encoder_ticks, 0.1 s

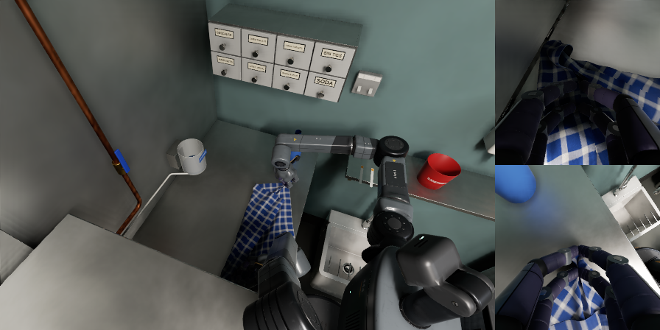R joints 81 95 -90 105 -106 94 41, 431 -560 26, -17 -29 -94, -86 51 0, 0, tips 22 -5 176, 22 8 178, -22 7 176, -22 -5 176. L joints 136 -9 -129 117 -96 59 46, 467 -42 32, 61 16 -78, 26 -97 0, 3, tips 22 11 176, 22 -11 176, -22 -12 176, -22 11 176. Torso joints 648. Camera 364 235 1078, 22 -60 -77, -93 -36 1
2968,3126,1028,3237,837,3121,2516,0,22,-5,176,22,8,178,-22,7,176,-22,-5,176,3590,1945,582,3379,952,2717,2571,3,22,11,176,22,-11,176,-22,-12,176,-22,11,176,648

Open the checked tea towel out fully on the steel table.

2965,3121,1026,3226,834,3118,2512,0,22,21,161,22,-31,154,-22,-28,155,-22,29,155,3588,1942,581,3376,952,2717,2570,3,22,11,176,22,-11,176,-22,-12,176,-22,11,175,648
